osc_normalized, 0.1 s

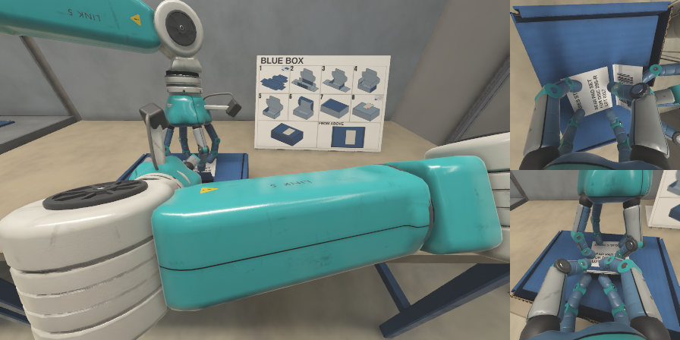R 400 135 903, 87 26 -42, -14 -70 -70, 20, tips 0 -16 123, 17 0 123, 0 17 123, -17 0 123. L 461 126 895, -22 2 -98, -75 -64 16, 50, tips 0 32 123, 33 0 123, 0 -31 124, -32 0 123. Base. Head 0 36. Camera 163 0 1089, 81 0 -59, 0 -100 0

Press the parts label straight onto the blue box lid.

[-0.002, 0.005, -0.002, 0.000, 0.000, 0.000, 0.69, 0.000, 0.000, 0.000, 0.000, 0.000, 0.000, 0.000, 0.000, 0.000, 0.000, 0.000, 0.000, 0.002, 0.005, 0.000, 0.003, 0.011, -0.031, 0.02, 0.000, 0.000, 0.000, -0.006, 0.000, 0.002, 0.000, 0.000, 0.000, 0.000, 0.000, 0.000, 0.000, 0.000, 0.000, 0.000, 0.000]
